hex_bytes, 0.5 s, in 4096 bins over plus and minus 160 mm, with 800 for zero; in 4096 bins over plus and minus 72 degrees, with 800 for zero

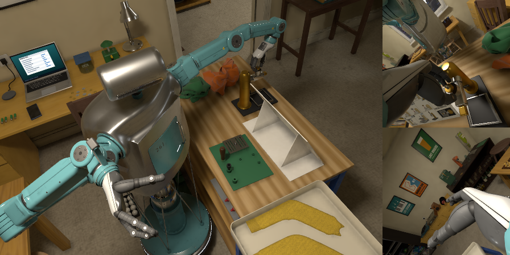R -144 581 318, 99 0 -16, -15 29 -94, 96, tips 15 -12 123, 21 106 124, 4 106 125. L 240 973 1288, 0 100 1, 75 0 66, 31, tips 15 -24 125, 24 -70 126, 6 -70 125. Base. Camera 1223, -8 73 68, 99 11 0

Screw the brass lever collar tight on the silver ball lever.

8008008008008008000008008008008008008008008008008037FD7F680880A3A7ABE800800800800800800800800800800800800
